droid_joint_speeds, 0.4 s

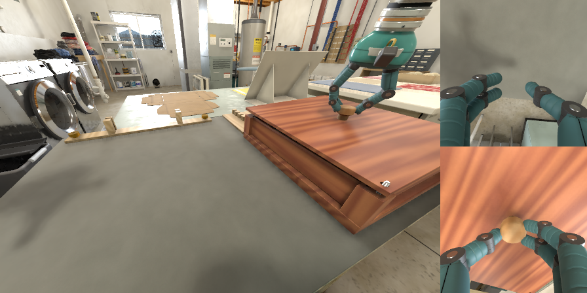R joints 36 117 -45 119 96 -58 -3, 340 -498 143, 13 -11 -99, 88 48 7, 24, tips 0 -23 145, 12 20 146, -12 17 146. L joints 99 62 -93 109 -85 71 -118, 436 173 111, 0 0 -100, -100 8 0, 31, tips 0 25 146, 12 -23 146, -12 -24 147. Torso joints 475. Base. Head -30 32. Camera 186 -45 249, 73 -42 -53, -50 -87 0

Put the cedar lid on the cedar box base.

[-0.01, -0.02, -0.01, -0.02, 0.01, 0.00, -0.02, 0.92, 0.000, 0.000, 0.000, 0.000, 0.000, 0.000, 0.000, 0.000, 0.000, 0.00, 0.00, 0.00, 0.00, 0.00, 0.00, 0.00, 0.76, 0.000, 0.000, 0.000, 0.000, 0.000, 0.000, 0.000, 0.000, 0.000, 0.000, 0.000, 0.000, 0.000, 0.00, 0.00]
